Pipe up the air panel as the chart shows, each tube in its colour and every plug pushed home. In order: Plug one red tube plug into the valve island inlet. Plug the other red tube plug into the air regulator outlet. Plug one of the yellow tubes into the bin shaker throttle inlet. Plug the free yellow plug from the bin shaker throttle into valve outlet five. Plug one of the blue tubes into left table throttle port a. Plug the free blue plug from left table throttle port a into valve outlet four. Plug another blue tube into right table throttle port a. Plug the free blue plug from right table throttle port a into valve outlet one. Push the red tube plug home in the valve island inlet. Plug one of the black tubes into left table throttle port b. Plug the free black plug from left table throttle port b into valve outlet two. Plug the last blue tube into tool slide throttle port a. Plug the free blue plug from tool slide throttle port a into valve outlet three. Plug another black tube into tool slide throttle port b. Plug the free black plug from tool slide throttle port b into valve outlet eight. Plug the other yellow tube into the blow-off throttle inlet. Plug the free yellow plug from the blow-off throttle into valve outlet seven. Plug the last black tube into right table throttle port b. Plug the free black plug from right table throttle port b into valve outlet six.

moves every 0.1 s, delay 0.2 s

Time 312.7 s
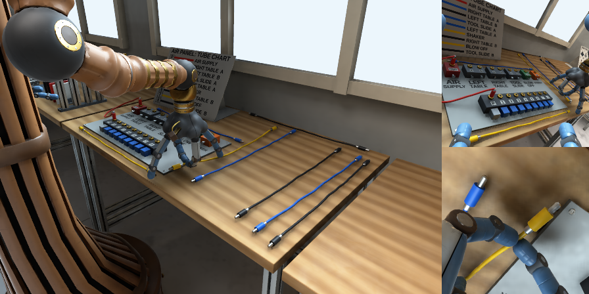C527 R477619464500600499445501583000t500491664i621500674m500510664r379500674e436516374 L337564543598498518504405468196t500610679i610500679m500391679r391500679e287495455

R500507501
R500506501
R500506501
hold
R500506500
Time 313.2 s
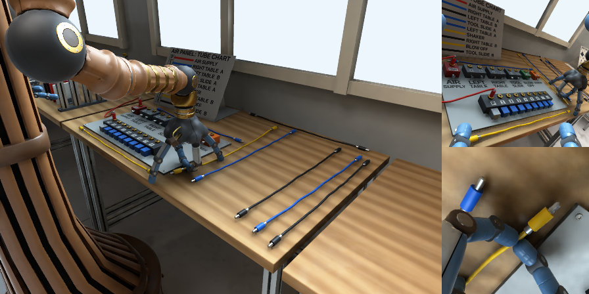C527 R477622464500600499445501583000t500491664i622499673m500510664r378500674e436517376 L337564543598498518504405468196t500610679i610500679m500391679r391500679e287495455

hold
hold
hold
hold
Rt500504496i500501501m500494495r499500500
